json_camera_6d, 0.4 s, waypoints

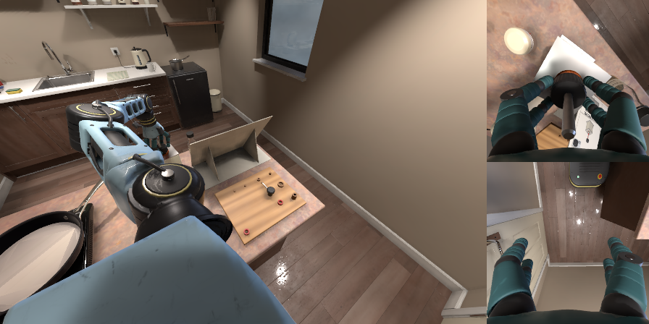R 495 249 169, 0 71 71, -53 -60 60, 112, tips 19 -66 131, 19 66 131, -19 66 131, -19 -66 131. L -391 -67 771, 0 70 71, 27 -69 68, 42, tips 18 30 131, 19 -29 131, -19 -29 131, -19 29 131. Base. Head 58 45. Camera 1581, 0 -71 -71
{"right": {"position": [0.495, 0.249, 0.169], "rotation": [-0.848, 0.373, -0.376, -0.530, -0.600, 0.600], "gripper": 0.112, "thumb": [0.019, -0.066, 0.131], "index": [0.019, 0.066, 0.131], "middle": [-0.019, 0.066, 0.131], "ring": [-0.019, -0.066, 0.131]}, "left": {"position": [-0.391, -0.067, 0.771], "rotation": [-0.964, -0.190, 0.187, 0.267, -0.685, 0.678], "gripper": 0.042, "thumb": [0.018, 0.030, 0.131], "index": [0.019, -0.029, 0.131], "middle": [-0.019, -0.029, 0.131], "ring": [-0.019, 0.029, 0.131]}, "base": [0.000, 0.000, 0.000], "head": [1.011, 0.784]}

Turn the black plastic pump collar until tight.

{"right": {"position": [0.495, 0.249, 0.169], "rotation": [-0.848, 0.374, -0.375, -0.530, -0.600, 0.599], "gripper": 0.112, "thumb": [0.019, -0.066, 0.131], "index": [0.019, 0.066, 0.131], "middle": [-0.019, 0.066, 0.131], "ring": [-0.019, -0.066, 0.131]}, "left": {"position": [-0.392, -0.066, 0.771], "rotation": [-0.956, -0.209, 0.206, 0.293, -0.678, 0.674], "gripper": 0.019, "thumb": [0.018, 0.017, 0.128], "index": [0.019, -0.010, 0.126], "middle": [-0.019, -0.011, 0.126], "ring": [-0.019, 0.010, 0.127]}, "base": [0.000, 0.000, 0.000], "head": [1.009, 0.784]}
